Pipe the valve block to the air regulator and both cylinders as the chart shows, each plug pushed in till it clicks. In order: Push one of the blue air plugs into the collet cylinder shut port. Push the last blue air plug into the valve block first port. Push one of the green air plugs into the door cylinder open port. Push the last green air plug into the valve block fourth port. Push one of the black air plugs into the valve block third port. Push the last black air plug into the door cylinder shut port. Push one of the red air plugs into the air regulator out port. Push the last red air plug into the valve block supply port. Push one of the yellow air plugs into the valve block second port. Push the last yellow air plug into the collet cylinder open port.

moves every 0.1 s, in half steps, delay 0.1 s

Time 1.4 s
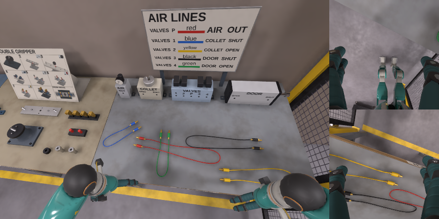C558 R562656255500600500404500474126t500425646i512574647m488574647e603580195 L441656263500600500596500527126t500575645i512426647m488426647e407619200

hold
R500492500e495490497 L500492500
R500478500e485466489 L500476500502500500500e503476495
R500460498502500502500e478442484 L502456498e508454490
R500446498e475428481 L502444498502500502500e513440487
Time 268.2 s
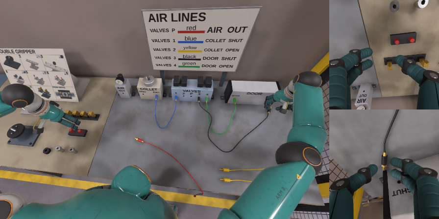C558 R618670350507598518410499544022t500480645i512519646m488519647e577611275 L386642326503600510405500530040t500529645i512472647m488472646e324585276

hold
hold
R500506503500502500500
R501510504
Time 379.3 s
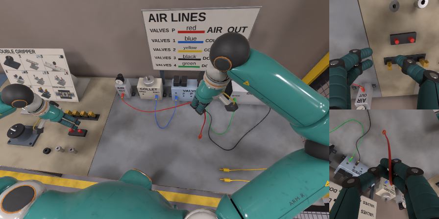C558 R521610318491599511421499439000t500496644i512502646m488501646e580587273 L386642326503599510404500530040t500529645i512472647m488472646e323590277

hold
hold
hold
hold
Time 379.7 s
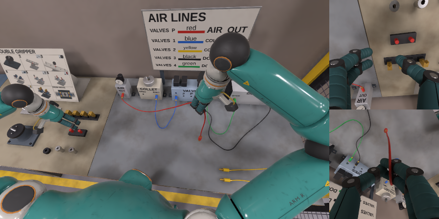C558 R521610318491599511421499439000t500496644i512502646m488501646e580587273 L386642326503599510404500530040t500529645i512472647m488472646e323590277

hold
hold
hold
hold
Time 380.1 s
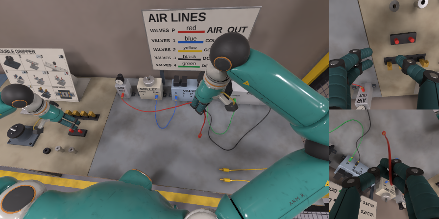C558 R521610318491599511421499439000t500496644i512502646m488501646e580587273 L386642326503599510404500530040t500529645i512472647m488472646e323590277

hold
hold
hold
hold
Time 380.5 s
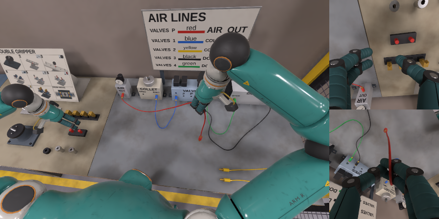C558 R521610318491599511421499439000t500496644i512502646m488501646e580587273 L386642326503599510404500530040t500529645i512472647m488472646e323590277

hold
hold
hold
hold
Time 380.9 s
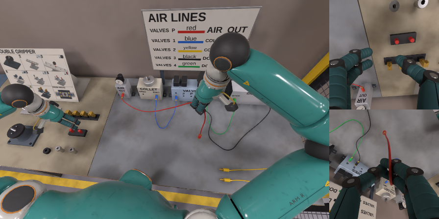C558 R521610318491599511421499439000t500496644i512502646m488501646e580587273 L386642326503599510404500530040t500529645i512472647m488472646e323590277

hold
hold
hold
hold
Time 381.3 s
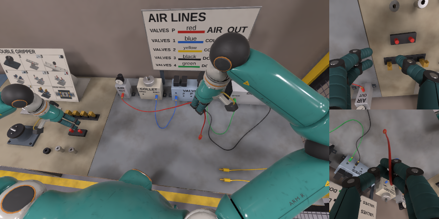C558 R521610318491599511421499439000t500496644i512502646m488501646e580587273 L386642326503599510404500530040t500529645i512472647m488472646e323590277

hold
hold
hold
hold
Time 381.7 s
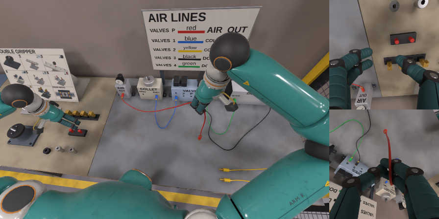C558 R521610318491599511421499439000t500496644i512502646m488501646e580587273 L386642326503599510404500530040t500529645i512472647m488472646e323590277

hold
hold
hold
hold
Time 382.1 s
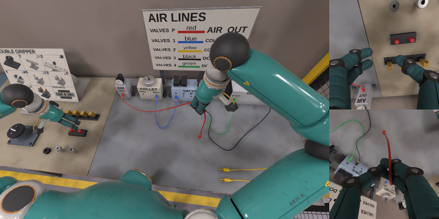C558 R521610318491599511421499439000t500496644i512502646m488501646e580587273 L386642326503599510404500530040t500529645i512472647m488472646e323590277

hold
hold
hold
hold
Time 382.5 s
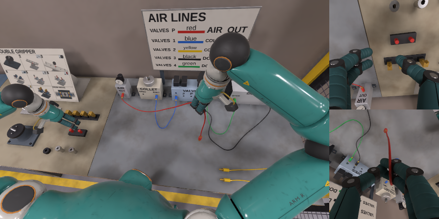C558 R521610318491599511421499439000t500496644i512502646m488501646e580587273 L386642326503599510404500530040t500529645i512472647m488472646e323590277

hold
hold
hold
hold
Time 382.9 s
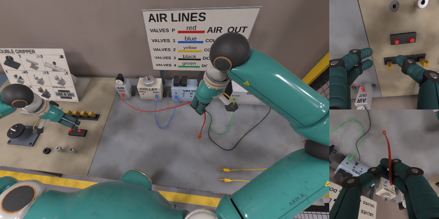C558 R521610318491599511421499439000t500496644i512502646m488501646e580587273 L386642326503599510404500530040t500529645i512472647m488472646e323590277

hold
hold
hold
hold
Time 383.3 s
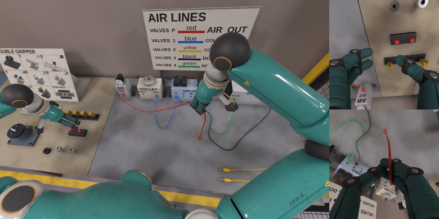C558 R521610318491599511421499439000t500496644i512502646m488501646e580587273 L386642326503599510404500530040t500529645i512472647m488472646e323590277

hold
hold
hold
hold
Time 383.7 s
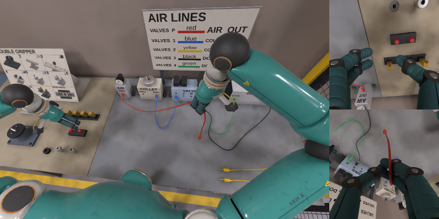C558 R521610318491599511421499439000t500496644i512502646m488501646e580587273 L386642326503599510404500530040t500529645i512472647m488472646e323590277

hold
hold
hold
hold
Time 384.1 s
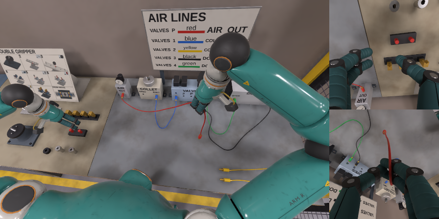C558 R521610318491599511421499439000t500496644i512502646m488501646e580587273 L386642326503599510404500530040t500529645i512472647m488472646e323590277

hold
hold
hold
hold
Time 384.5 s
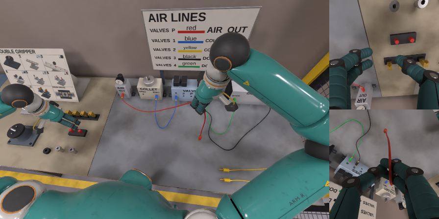C558 R521610318491599511421499439000t500496644i512502646m488501646e580587273 L386642326503599510404500530040t500529645i512472647m488472646e323590277

hold
hold
hold
hold
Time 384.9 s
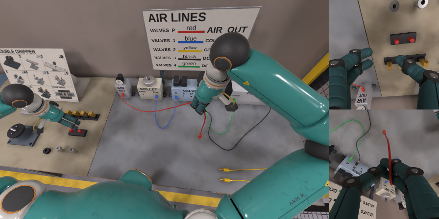C558 R521610318491599511421499439000t500496644i512502646m488501646e580587273 L386642326503599510404500530040t500529645i512472647m488472646e323590277

hold
hold
hold
hold
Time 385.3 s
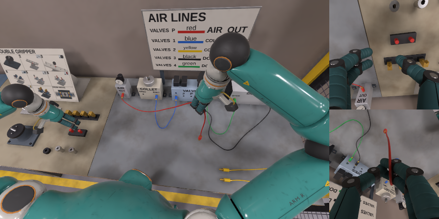C558 R521610318491599511421499439000t500496644i512502646m488501646e580587273 L386642326503599510404500530040t500529645i512472647m488472646e323590277

hold
hold
hold
hold
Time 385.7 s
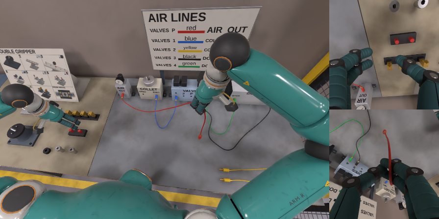C558 R521610318491599511421499439000t500496644i512502646m488501646e580587273 L386642326503599510404500530040t500529645i512472647m488472646e323590277

hold
hold
hold
hold
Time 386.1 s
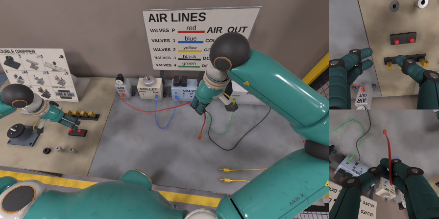C558 R521610318491599511421499439000t500496644i512502646m488501646e580587273 L386642326503599510404500530040t500529645i512472647m488472646e323590277

hold
hold
R496500505500498500500e499492498
R492500509500496500500e493488504
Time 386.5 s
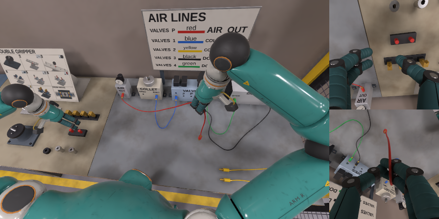C558 R521610318491599511421499439000t500496644i512502646m488501646e580586273 L386642326503599510404500530040t500529645i512472647m488472646e323590277

R488502516499492498500e492488509
R485506522499490498500
R481506527499488498500
R480508530499486498500
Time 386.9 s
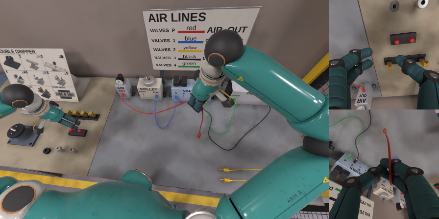C558 R519611321491599510424500435000t500496644i512502646m488501646e578585275 L386642326503599510404500530040t500529645i512472647m488472646e323590277

R482510529499486498500
R481510527499488498500e482496522
R483512526499488498500e485488513
R483512526502486499500
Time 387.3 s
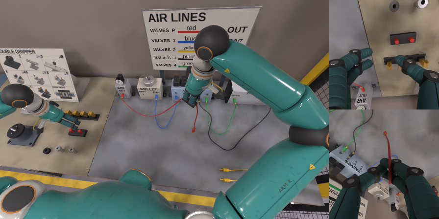C558 R514613328492599507432500427000t500496644i512502646m488501646e572584282 L386642326503599510404499530040t500529645i512472647m488472646e323590277

R484514525501486497500
R484514525499486498500
R484516525499488498500
R486516524499488498500
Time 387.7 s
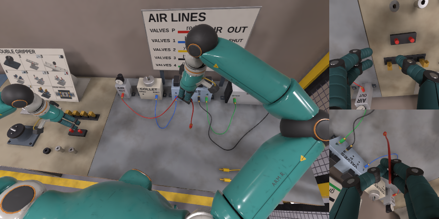C558 R511616333492599506439500421000t500496644i512502646m488501646e570585286 L386642326503599510404500530040t500529645i512472647m488472646e323590277

R486518524499486498500
R486520524500486500500
R487522521500488500500
R487524521499488498500
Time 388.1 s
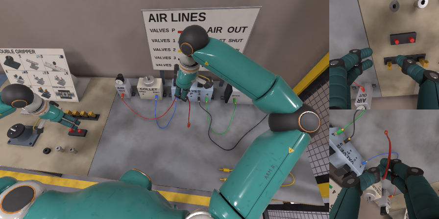C558 R508620339493600505447500415000t500496644i512502646m488501646e566587291 L386642326503599510404499530040t500529645i512472647m488472646e323590277

R489524520499488498500
R491524517501488497500
R493518511501492497500
R495512507500494500500
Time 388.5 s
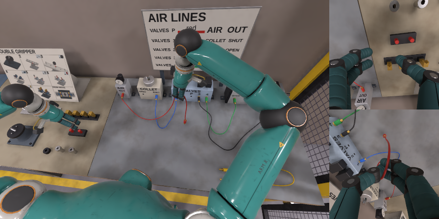C558 R505625343494600504456501410000t500496644i512502646m488501646e563590295 L386642326503599510404499530040t500529645i512472647m488472646e323590277

R499508498500496500500
R500506488500496500500
R501508477497496499500
R502512467497496499500i500491496
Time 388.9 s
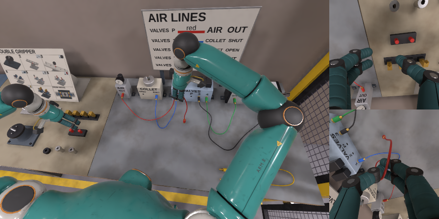C558 R505627342494600503459500409000t500497644i512501646m488501646e564591294 L386642326503599510404500530040t500529645i512472647m488472646e323590277

R502516460497494499500
R504518454497492499500
R503518452497490499500
R503518452497492499500
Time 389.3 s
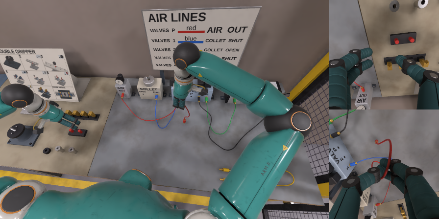C558 R505630334495600501463499407000t500497644i512501646m488501646e567592292 L386642326503599510404500530040t500529645i512472647m488472646e323590277

R504518454496492500500
R502518455496492500500
R502520455497492499500
R502522455496492498500
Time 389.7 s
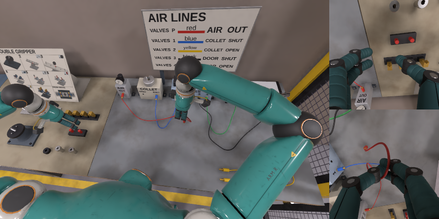C558 R506635323495600499469497405000t500497644i512501646m488501646e572593287 L386642326503599510404500530040t500529645i512472647m488472646e323590277

R502522455496492498500
R502524455496490500500
R503524457496490500500
R503524457497492499500e513500483
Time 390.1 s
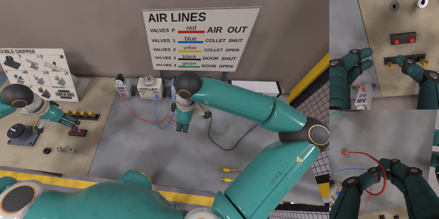C558 R507640313496600496476495403000t500497644i512500646m488501646e576595283 L385642326503599510404500530040t500529645i512472647m488472646e323590277

R503524457497492499500
R505526456497492499500t500510495
R504528459496492498500
R503530461495492499500
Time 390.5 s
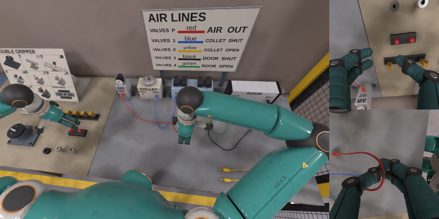C558 R507645303497600494481494402000t500497644i512499646m488502646e578596280 L385642326503599510404500530040t500529645i512472647m488472646e323590277

R503530461496492500500
R503530461497492499500
R504528466497492499500
R503526473497494499500
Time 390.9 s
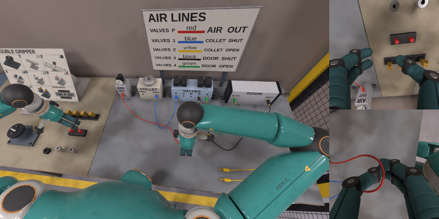C558 R508652295499600491488491401000t500497644i512499646m488502646e580598278 L386642326503599510404500530040t500529645i512472647m488472646e323590277

R503520480497496499500
R502514487
R501506495500498500500
hold
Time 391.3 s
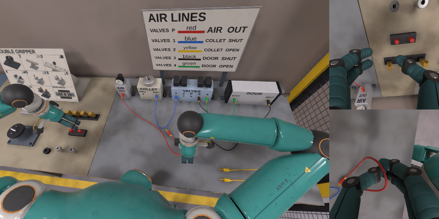C558 R509656291499599490490490401000t500497644i512499646m488502646e581600277 L386642326503599510404500530040t500529645i512472647m488472646e323590277

hold
hold
hold
hold
R501506497498500501500
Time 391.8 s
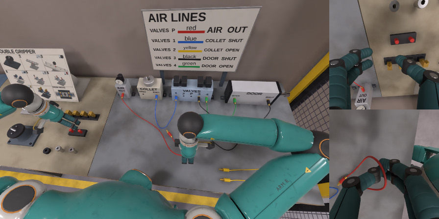C558 R509656291499600490491490401000t500497644i512499646m488502646e581599277 L386642326503599510404500530040t500529645i512472647m488472646e323590277

R501514495496500500500
R503522494494500501500
R505526493491500500500
R504526491491500500500
